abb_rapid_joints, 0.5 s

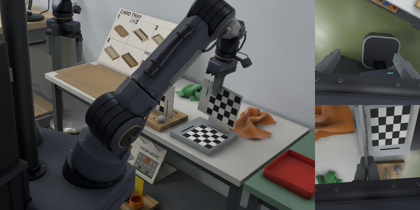R joints 17 35 14 74 -24 71 109, 549 -310 158, 3 9 -100, -95 30 0, 3. L joints -24 8 -12 106 -19 72 19, 384 204 230, 0 0 -100, 0 -100 0, 110. Torso joints 481. Camera -617 -612 660, 82 37 -43, 44 -90 7
T_ROB_R: MoveAbsJ [17.0,34.6,14.0,73.8,-23.7,70.8,109.4], vmax, fine, tool0;
T_ROB_R: g_MoveTo 3.5;
T_ROB_L: MoveAbsJ [-23.6,7.7,-11.8,106.2,-19.1,71.6,18.8], vmax, fine, tool0;
T_ROB_L: g_MoveTo 110.0;
Set_torso [481.2];

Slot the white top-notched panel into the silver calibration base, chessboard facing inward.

T_ROB_R: MoveAbsJ [17.0,35.0,13.8,74.6,-23.9,69.7,109.6], vmax, fine, tool0;
T_ROB_R: g_MoveTo 0.0;
